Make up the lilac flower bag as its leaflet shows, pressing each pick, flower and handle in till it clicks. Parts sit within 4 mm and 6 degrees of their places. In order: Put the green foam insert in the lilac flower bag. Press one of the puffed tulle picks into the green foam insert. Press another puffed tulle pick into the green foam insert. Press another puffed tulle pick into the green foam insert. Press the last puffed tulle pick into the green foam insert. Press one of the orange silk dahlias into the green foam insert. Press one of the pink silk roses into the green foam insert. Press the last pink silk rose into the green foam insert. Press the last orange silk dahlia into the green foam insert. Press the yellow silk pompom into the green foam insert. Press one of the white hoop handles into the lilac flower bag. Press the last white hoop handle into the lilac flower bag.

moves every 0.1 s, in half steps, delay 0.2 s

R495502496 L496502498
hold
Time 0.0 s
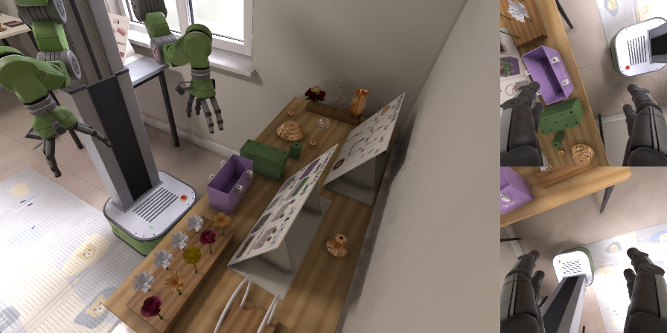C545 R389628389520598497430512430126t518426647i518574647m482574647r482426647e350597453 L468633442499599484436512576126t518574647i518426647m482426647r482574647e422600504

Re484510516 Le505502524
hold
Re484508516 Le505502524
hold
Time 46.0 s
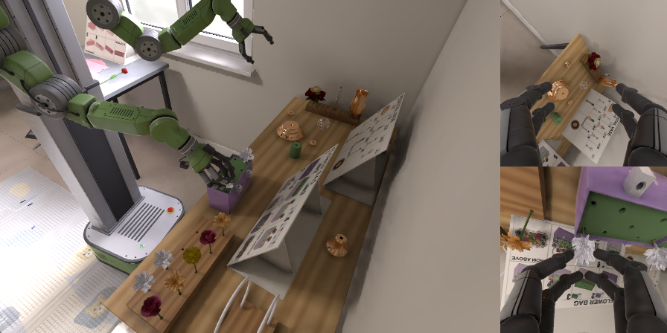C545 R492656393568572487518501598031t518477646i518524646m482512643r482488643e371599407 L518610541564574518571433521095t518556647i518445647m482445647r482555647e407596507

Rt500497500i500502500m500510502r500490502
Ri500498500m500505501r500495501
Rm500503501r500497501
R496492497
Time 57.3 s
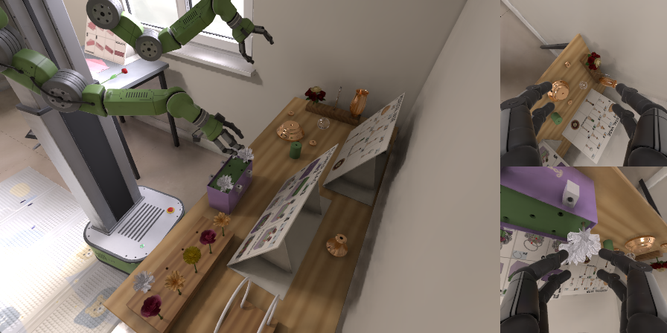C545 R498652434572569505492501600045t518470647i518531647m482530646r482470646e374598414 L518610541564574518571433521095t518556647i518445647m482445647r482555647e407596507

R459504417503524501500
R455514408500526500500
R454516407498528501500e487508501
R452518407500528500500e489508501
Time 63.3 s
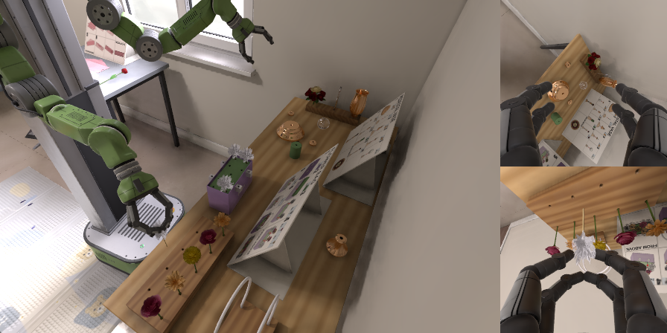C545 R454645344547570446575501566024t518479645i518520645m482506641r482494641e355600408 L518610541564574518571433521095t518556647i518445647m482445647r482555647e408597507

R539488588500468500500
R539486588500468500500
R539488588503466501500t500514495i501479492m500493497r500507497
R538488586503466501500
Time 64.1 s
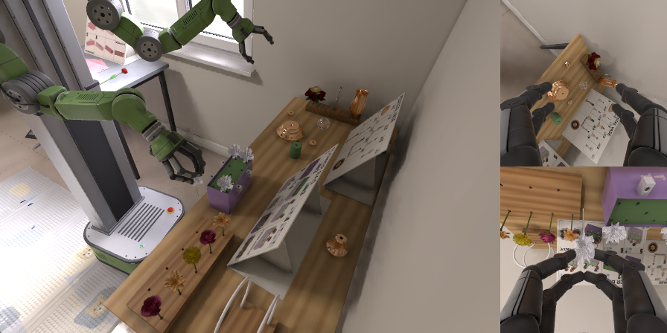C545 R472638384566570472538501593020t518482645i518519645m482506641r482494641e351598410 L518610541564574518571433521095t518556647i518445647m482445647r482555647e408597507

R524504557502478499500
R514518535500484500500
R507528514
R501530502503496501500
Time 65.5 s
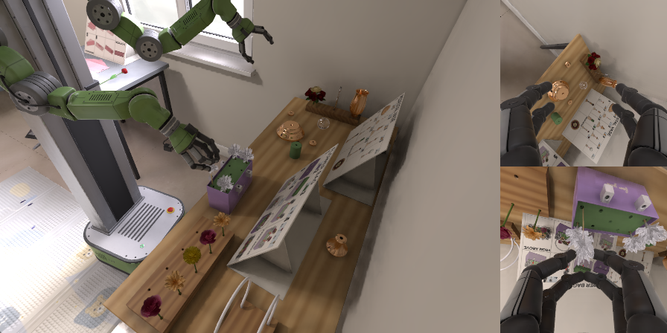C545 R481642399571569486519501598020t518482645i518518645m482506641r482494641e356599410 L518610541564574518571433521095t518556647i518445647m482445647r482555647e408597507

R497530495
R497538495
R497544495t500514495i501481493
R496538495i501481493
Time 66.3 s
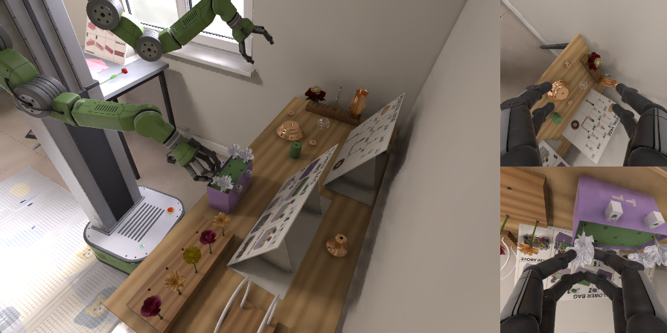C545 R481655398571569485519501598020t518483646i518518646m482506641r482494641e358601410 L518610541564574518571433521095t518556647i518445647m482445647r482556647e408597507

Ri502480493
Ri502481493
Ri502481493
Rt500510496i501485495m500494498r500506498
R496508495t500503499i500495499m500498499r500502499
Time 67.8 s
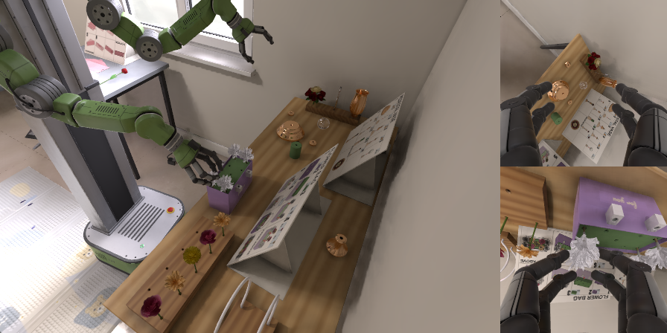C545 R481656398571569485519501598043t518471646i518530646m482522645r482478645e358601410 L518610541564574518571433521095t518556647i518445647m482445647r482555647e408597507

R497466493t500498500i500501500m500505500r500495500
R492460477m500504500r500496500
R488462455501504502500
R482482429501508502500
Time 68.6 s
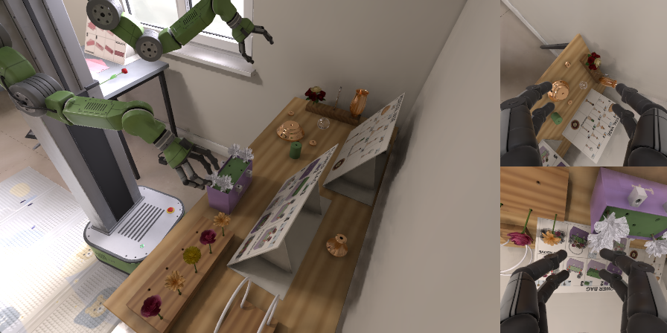C545 R477646385570569482524501597048t518468646i518532647m482532646r482468646e356599409 L518610541564574518571433521095t518556647i518445647m482445647r482555647e408597507

R471512396501512502500
R474510397501512502500
R474510397501512502500
R474510397501514502500
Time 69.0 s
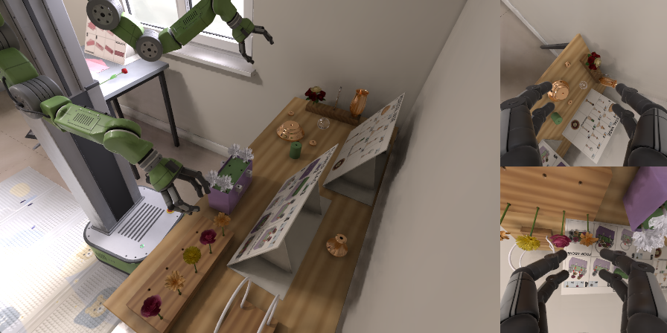C545 R472647362568570476533500595048t518468646i518532647m482532646r482468646e359599406 L518610541564574518571433521095t518556647i518445647m482445647r482555647e408597507

R472512398499514503500
R474510397499512503500
R476512401501512502500
R477520409501512502500
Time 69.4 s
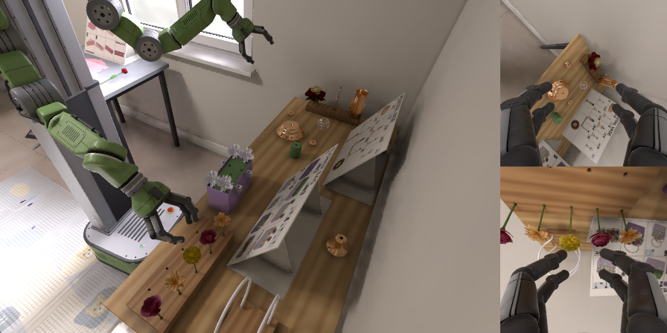C545 R466648340565570470542500591048t518468646i518532647m482532646r482468646e363599400 L518610541564574518571433521095t518556647i518445647m482445647r482555647e408597507

R481526425501508502500
R489530452499506503500
R493532477
R497522493
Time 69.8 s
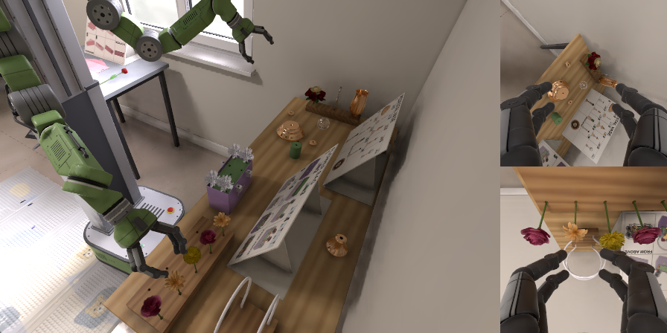C545 R462651321562570466548500588048t518468646i518532647m482532646r482468646e368598391 L518610541564574518571433521095t518556647i518445647m482445647r482555647e408597507

hold
hold
hold
hold
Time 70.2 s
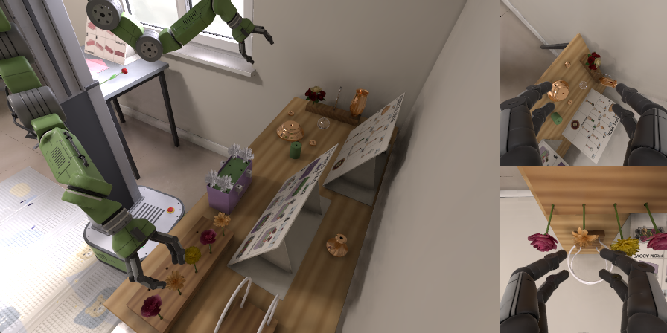C545 R461654318561571464550501587048t518468646i518532647m482532646r482468646e369598389 L518610541564574518571433521095t518556647i518445647m482445647r482555647e408597507

hold
R500508496
R501508497
hold
hold
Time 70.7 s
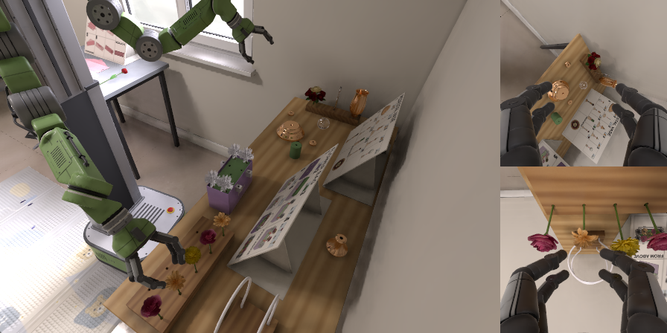C545 R461655318561571464550501587048t518468646i518532647m482532646r482468646e369598389 L518610541564574518571433521095t518556647i518445647m482445647r482555647e408597507

hold
R504518494
R507530492502500499500
R511538490
R513540490503498501500
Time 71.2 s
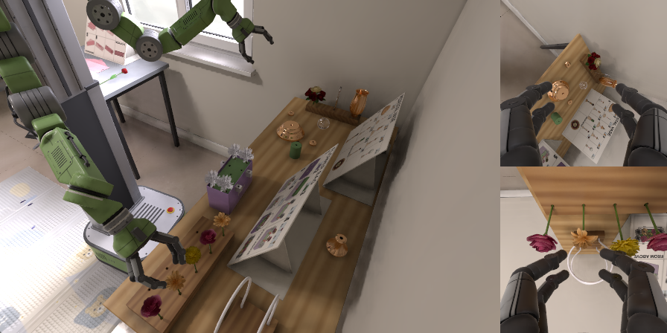C545 R462656318561571464550501587048t518468646i518532647m482532646r482468646e370598388 L518610541564574518571433521095t518556647i518445647m482445647r482555647e408597507

R511534490
R507526492
R504516494
hold
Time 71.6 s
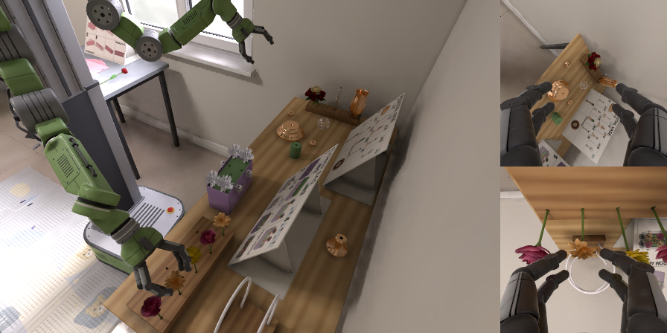C545 R464662317561571465550500587048t518468646i518532647m482532646r482468646e373597385 L518610541564574518571433521095t518556647i518445647m482445647r482555647e408597507

hold
Rt500502500i500497500m500497500r500503500
Rt500508500i500492500m500492500r500508500
Rt500511500i500488500m500488500r500512500
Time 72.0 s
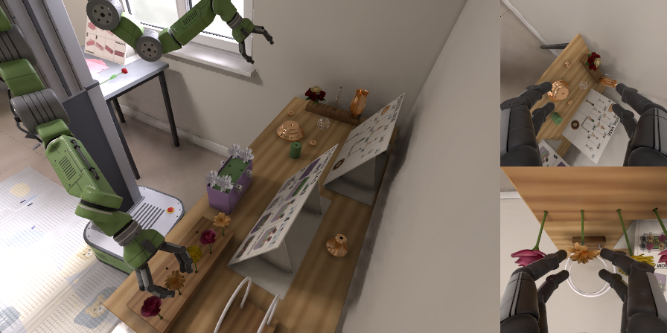C545 R465663317561571465550500587048t518468646i518532647m482532646r482468646e374597385 L518610541564574518571433521095t518556647i518445647m482445647r482555647e408597507

Rt500499500i500501500m500488500r500512500
Rt500501500i500498499
Rt500507498i500489497m500495498r500505498
Rt500515496i500480494m500489494r500511494
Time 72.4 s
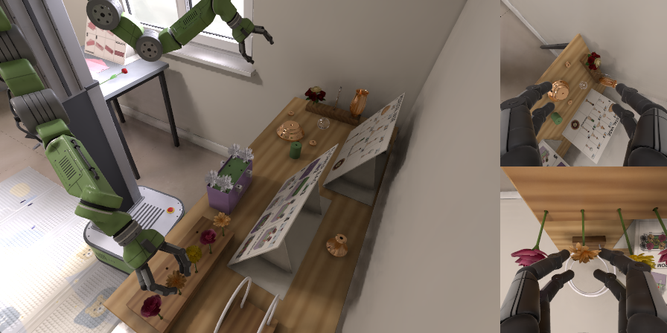C545 R465663316561571465550500587043t518471647i518530647m482520647r482480647e374597385 L518610541564574518571433521095t518556647i518445647m482445647r482555647e408597507

Rt500518494i500474492m500484492r500516492
R498504496
R498486496t500518494i500474491m500491497r500509497
R498462496i500476492m500495499r500505499
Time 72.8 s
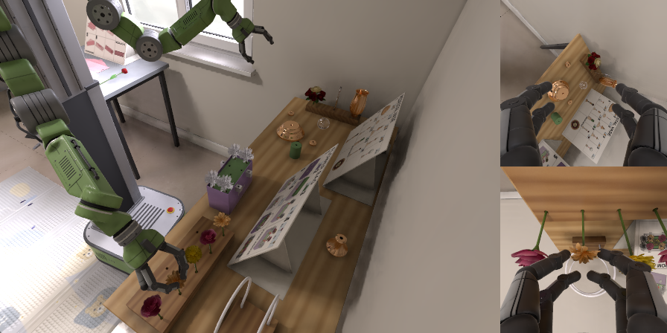C545 R465663316561571465550500587037t518474646i518527646m482509641r482491641e374597385 L518610541564574518571433521095t518556647i518445647m482445647r482555647e408597507

R499434498
R501410502
R505400511500496500500
R507402519502494499500
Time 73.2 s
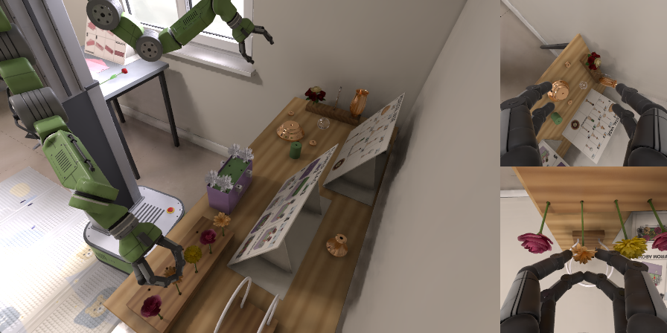C545 R465654317561571465550500587030t518477645i518523646m482506641r482494641e372597387 L518610541564574518571433521095t518556647i518445647m482445647r482555647e408597507

R512406530502494499500t501516495i500478492m500492497r500508497
R517412541500492500500
R524430561501486502500
R530454579503482501500
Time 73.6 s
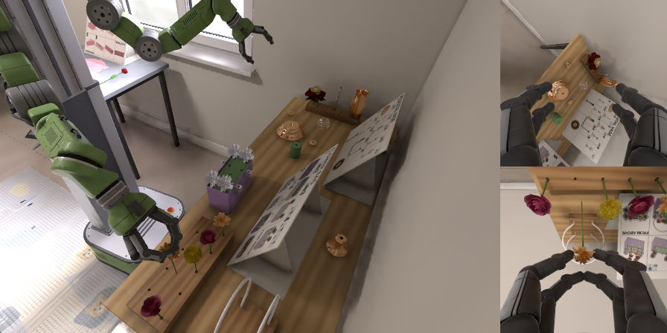C545 R467629323563570467547500588025t518480645i518520645m482506641r482494641e370593391 L518610541564574518571433521095t518556647i518445647m482445647r482555647e408597507

R533478590502482499500
R536496596502480499500
R535504598503480501500
R535504598501480502500
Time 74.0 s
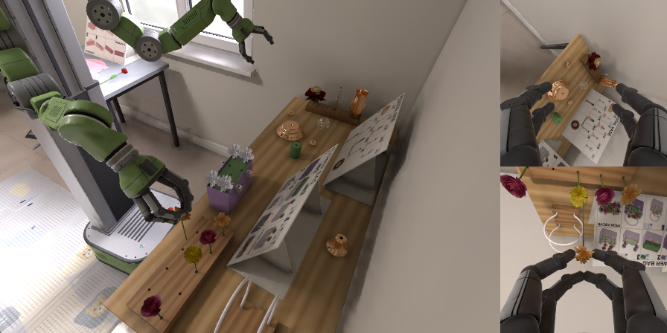C545 R473620339566570473538500593022t519481645i518519645m482506642r482494642e369592395 L518610541564574518571433521095t518556647i518445647m482445647r482555647e408597507

R536504596500480500500
R536504596502480499500
R535504598502480499500
R534504597502480499500
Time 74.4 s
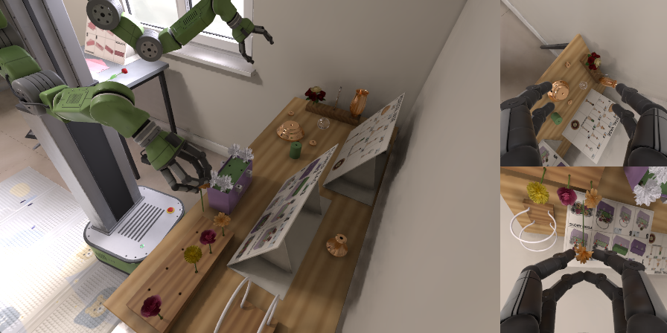C545 R481619361568571482524500597021t519481645i518519645m482506642r482494642e368592400 L518610541564574518571433521095t518556647i518445647m482445647r482555647e408597507

R534504597503478501500
R534506597503478501500
R535510594500480500500t499514495i501482493
R535518594500482500500i501482493
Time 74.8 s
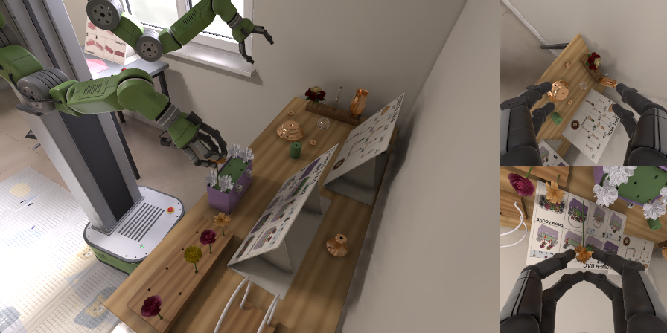C545 R490620386570571495508500600021t519482645i518518645m482506642r482494642e371592405 L518610541564574518571433521095t518556647i518445647m482445647r482555647e407597507

R532528591502482499500i501481493
R529538586502482499500t500513495i501481493
R523546569502484499500i501481493
R516550548500488500500i501481493
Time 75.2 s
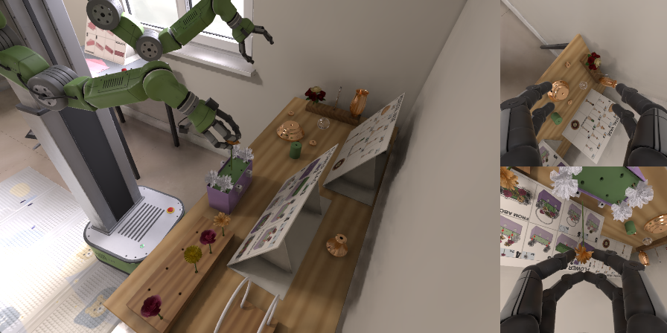C545 R497623405571571503496500600020t518482645i518519645m482506642r482494642e374592407 L518610541564574518571433521095t518556647i518445647m482445647r482555647e407597507

R507546523i501481493
R500536504i501481493
R497520495i501481493
Ri501481493
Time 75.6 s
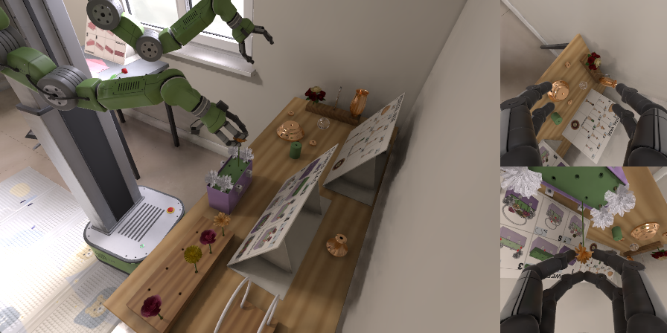C545 R502633418570571508488500599020t518482645i518519645m482506642r482494642e377593409 L518610541564574518571433521095t518556647i518445647m482445647r482555647e407597507

R497504493i501481493
Ri502481493
Ri502481493
Ri502481493
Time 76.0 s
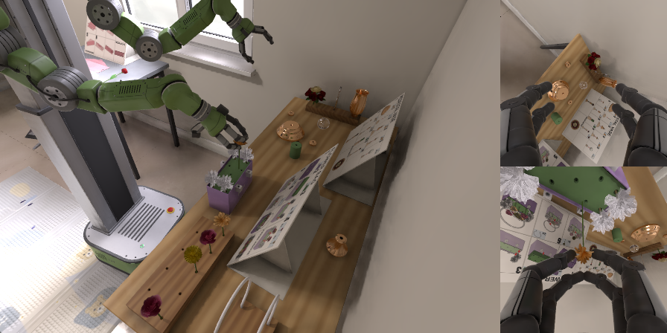C545 R502635418570571509488500599020t518482645i518519645m482506642r482494642e377594409 L518610541564574518571433521095t518556647i518445647m482445647r482555647e407597507

Ri502481493
R495500494i502481493
Ri502481493
Ri502481493
Ri502481493
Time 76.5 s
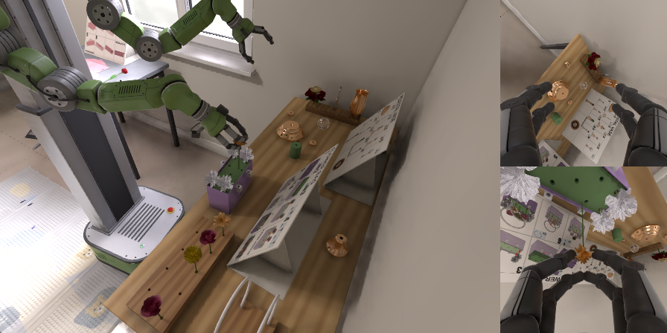C545 R502635417570571509488500599020t518482645i518519646m482506642r482494642e377594409 L518610541564574518571433521095t518556647i518445647m482445647r482555647e407597507

Ri502481493
R502506499i502481493
R508510507i502481493
R511514510503500501500i502481492
R508518507i502481492
R501522502i502481493
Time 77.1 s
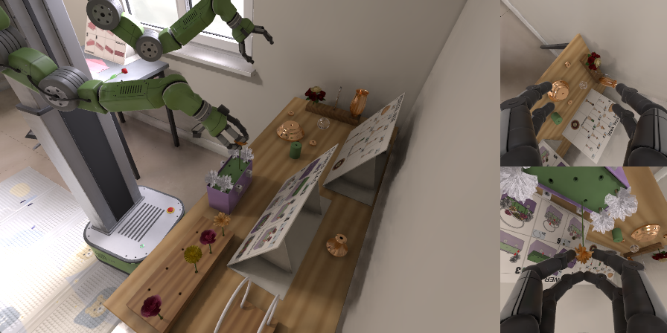C545 R503635418570571509488500599020t518482645i518519646m482506642r482494642e378594409 L518610541564574518571433521095t518556647i518445647m482445647r482555647e407597507

R496526497i502482493
R496532495i502482493
R496542495i502482493
R498542496i502482493
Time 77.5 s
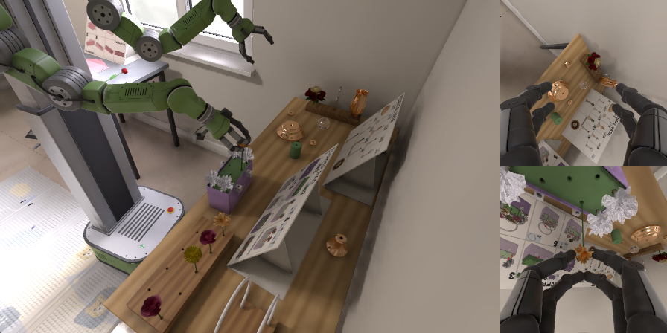C545 R504640420570571509488499599020t518482645i518518646m482506642r482494642e380594410 L518610541564574518571433521095t518556647i518445647m482445647r482555647e407597507

R497536495i502482493
R496526495i502482493
R496520495i502482493
R496516495i502482493
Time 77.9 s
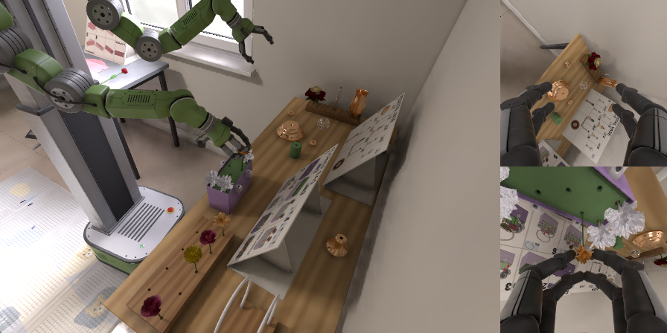C545 R504648420570571509488499599020t518482645i518518646m482506642r482494642e381595410 L518610541564574518571433521095t518556647i518445647m482445647r482555647e407597507

Ri502482493
Ri502482493
Ri502482493
Ri502482493
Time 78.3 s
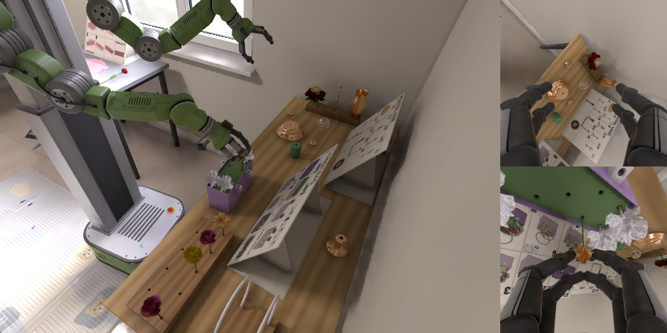C545 R504650420570570509488499599020t518482645i518518646m482506642r482494642e381596410 L518610541564574518571433521095t518556647i518445647m482445647r482555647e407597507

Rt500507498i501490497m500496498r500504498
R496506495t500499500i500499500m500499500r500501500
R496504495i500501500m500501500r500499500
Rt500499500i500501500m500502500r500498500
Rt500499500i500502500m500502500r500498500
Rt500498500i500502500m500503500r500497500
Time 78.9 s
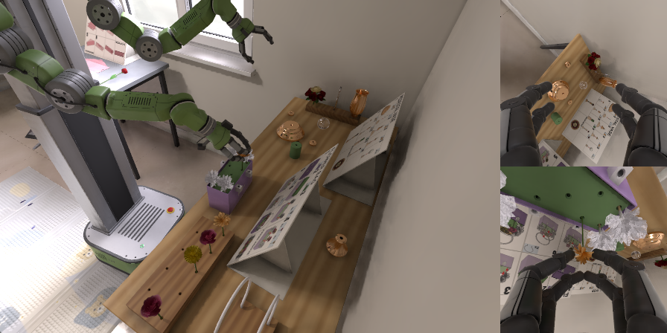C545 R504649420570571509488499599025t518480646i518520646m482507642r482493642e381596410 L518610541564574518571433521095t518556647i518445647m482445647r482555647e407597507

Rt500491500i500509500m500515503r500485503
Rt500489500i500511500m500518503r500482503
Ri500508500m500516503r500484503
Rt500499500i500502500m500510502r500490502
R497492495i500499500
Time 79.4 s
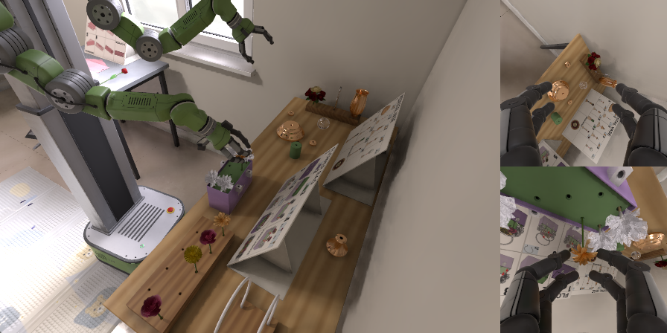C545 R504650420570571509488499599041t518471646i518528646m482519644r482481644e381596410 L518610541564574518571433521095t518556647i518445647m482445647r482555647e407597507

R497472495t500502501
R494460487500502500500t500496500i500503500m500506500r500494500
R489458476500506500500t500496500
R487474468501508502500
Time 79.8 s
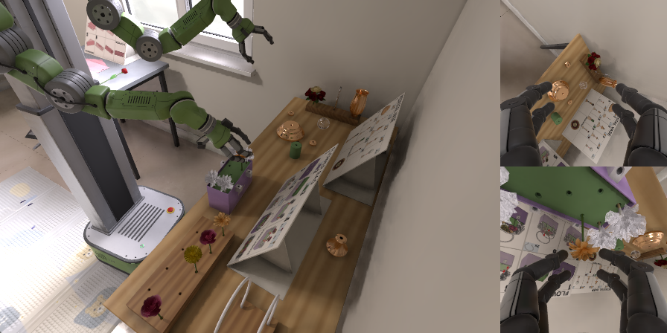C545 R504647420570571509488499599045t518470646i518531646m482529646r482471646e380595410 L518610541564574518571433521095t518556647i518445647m482445647r482555647e407597507

R488490466501508502500
R482506453501512502500
R474512430500520500500
R467518411501526502500
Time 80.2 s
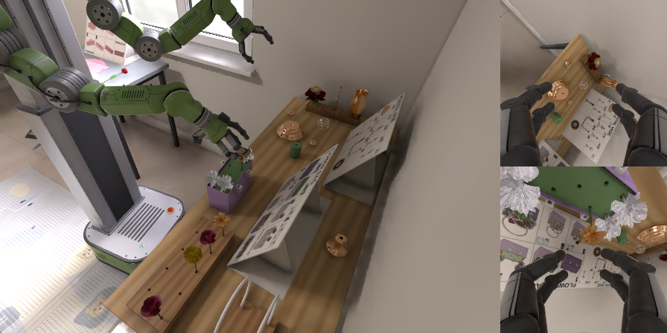C545 R502640415570571506493499600051t518466646i518534646m482534646r482466646e378595409 L518610541564574518571433521095t518556647i518445647m482445647r482555647e407597507

R465520402499528503500
R463522398499528503500
R463524398501530502500
R464526400501530502500
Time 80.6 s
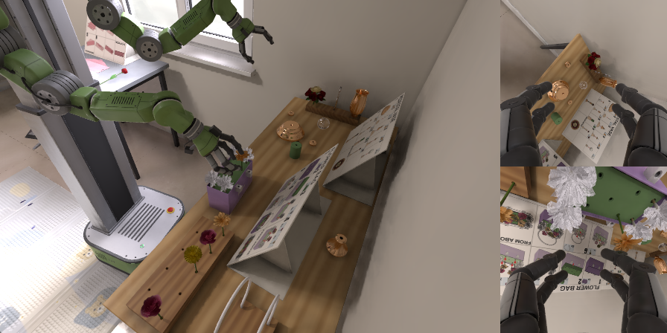C545 R496643397570572493511499599052t518466646i518534646m482534646r482466646e373596407 L518610541564574518571433521095t518556647i518445647m482445647r482555647e407597507

R465526402499530503500
R464524400499530503500
R464524400499530503500
R467524405499528503500
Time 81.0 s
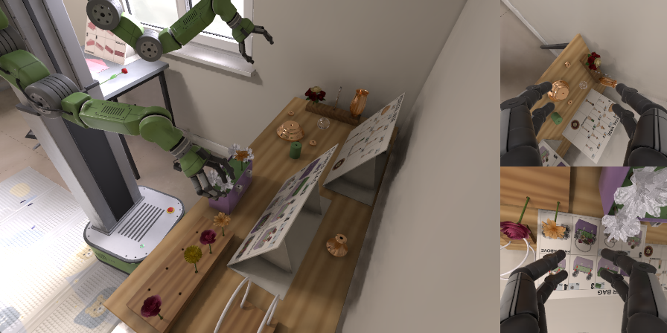C545 R489648375566572478533498594052t518466646i518534646m482534646r482466646e371597404 L518610541564574518571433521095t518556647i518445647m482445647r482555647e408597507

R469522415499526503500
R475518432501520502500
R482514453501514502500
R492506473
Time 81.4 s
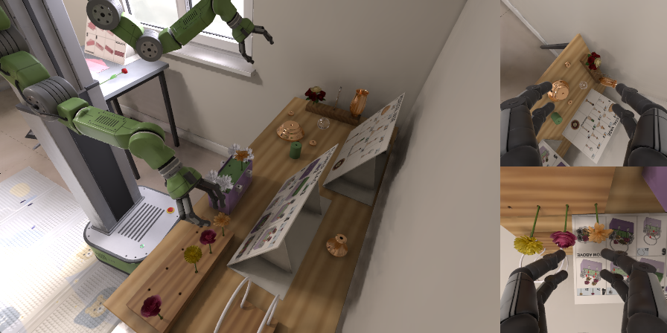C545 R482652355559573465552499585052t518466646i518534646m482534646r482466646e372597401 L518610541564574518571433521095t518556647i518445647m482445647r482555647e407597507

R495506489499502503500
hold
hold
hold
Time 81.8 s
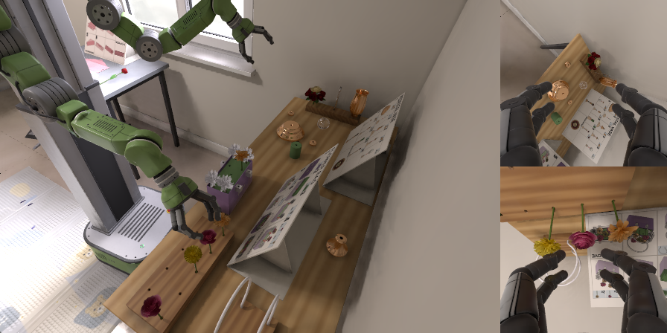C545 R479653348556573461558500582052t518466646i518534646m482534646r482466646e373597399 L518610541564574518571433521095t518556647i518445647m482445647r482555647e407597507

hold
R499504498
hold
R499506498
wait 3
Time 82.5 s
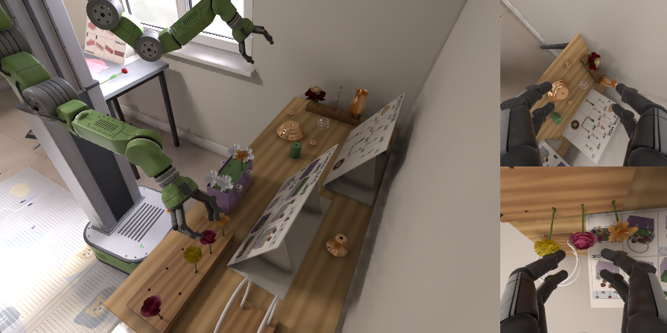C545 R479653349556573461558500582052t518466646i518534646m482534646r482466646e373597399 L518610541564574518571433521095t518556647i518445647m482445647r482555647e407597507

R502514495
R506526493
R508532489
R510536489
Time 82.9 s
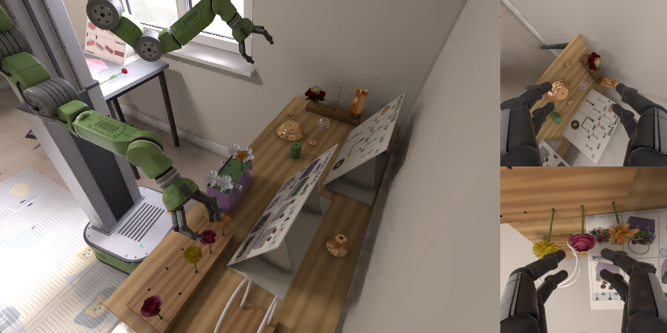C545 R480655348556573461558500582052t518466646i518534646m482534646r482466646e373597399 L518610541564574518571433521095t518556647i518445647m482445647r482555647e407597507

R509530491
R504522494
R500514496
hold
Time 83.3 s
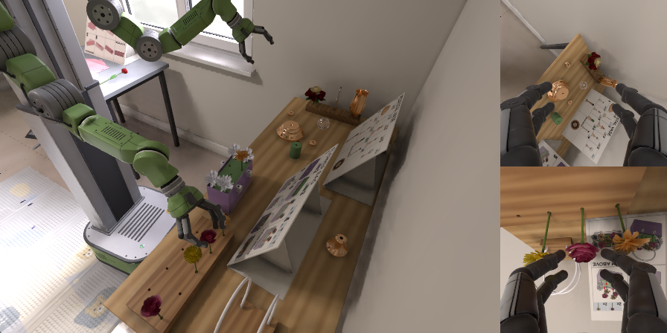C545 R482661347556573461558500582052t518466646i518534646m482534646r482466646e377597397 L518610541564574518571433521095t518556647i518445647m482445647r482555647e408597507

hold
Rt500502500i500498500m500498500r500502500
Rt500508500i500492500m500492500r500508500
Rt500511500i500489500m500489500r500511500
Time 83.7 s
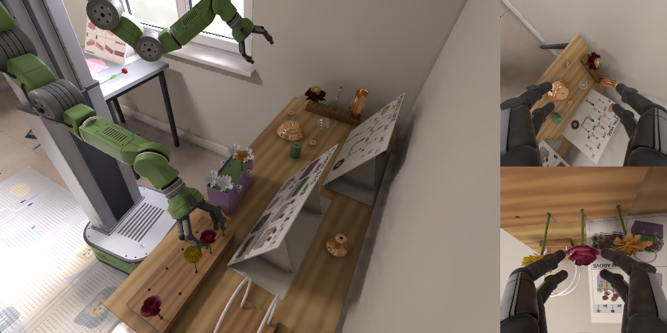C545 R482662347556573461558500582052t518466646i518534646m482534646r482466646e378597397 L518610541564574518571433521095t518556647i518445647m482445647r482555647e407597507

Rt500511500i500489500m500489500r500511500
Rt500498500i500501500m500489500r500511500
Rt500502499i500497499m500499500r500501500
R498504496t500508498i500488497m500494498r500506498
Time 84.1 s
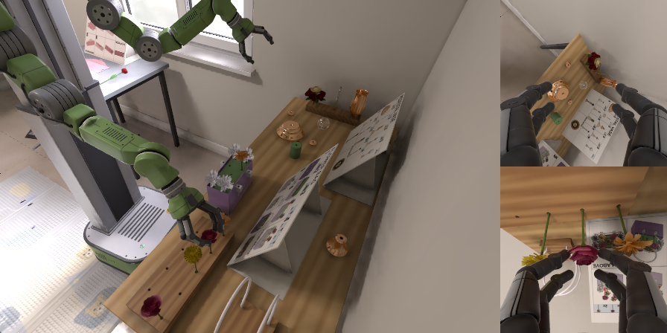C545 R482662347556573461558500582041t518473647i518530647m482523646r482477646e378597397 L518610541564574518571433521095t518556647i518445647m482445647r482555647e407597507

Rt500516495i500479494m500487494r500513494
R498500496t500518494i500475491m500481492r500519492
R498486496m500486494r500514494
R499464498t501518495i500474492
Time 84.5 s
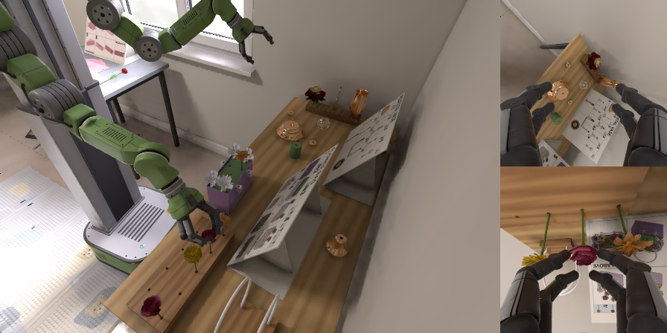C545 R482662347556573461558500582037t518474646i518527646m482509641r482491641e378597397 L518610541564574518571433521095t518556647i518445647m482445647r482555647e407597507

R498436501i500476493m500495499r500505499
R500416504502498499500
R501408513502496499500
R504408522501492502500e503486521
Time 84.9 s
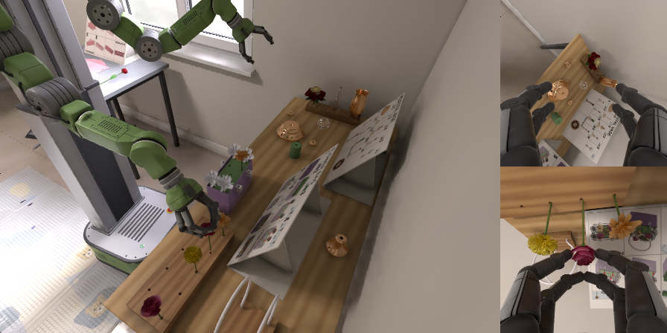C545 R482651347556573461558500582031t519477646i518524646m482506641r482494641e376596398 L518610541564574518571433521095t518556647i518445647m482445647r482555647e407597507

R505412535501490502500e507486523
R507416543500488500500e508484523
R510424555500486500500
R511436566501484502500t499517494i501478493m500492497r500509497
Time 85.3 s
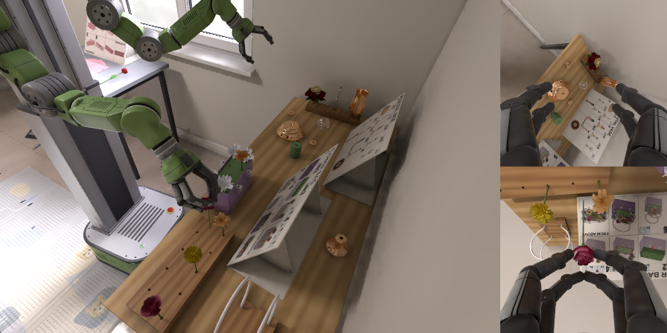C545 R484628356559573465552500586026t519479646i518521645m482506641r482494641e373593400 L518610541564574518571433521095t518556647i518445647m482445647r482555647e407597507

R512456578501480502500
R515476588503478501500
R517494594503476501500
R518500595501476502500
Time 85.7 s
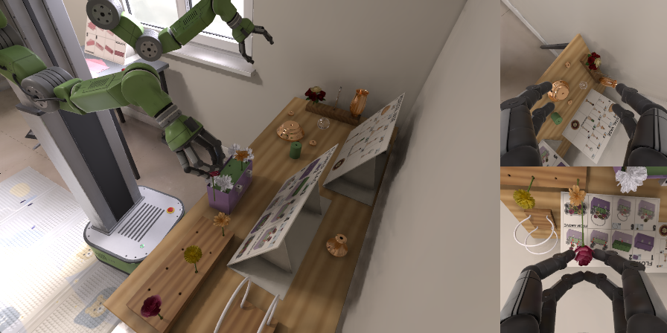C545 R487617371562573472541500591023t518481646i518520646m482506642r482495642e373591403 L518610541564574518571433521095t518556647i518445647m482445647r482555647e407597507

R517506594500476500500
R516510592502476499500
R512524578503480501500
R508536560503484501500
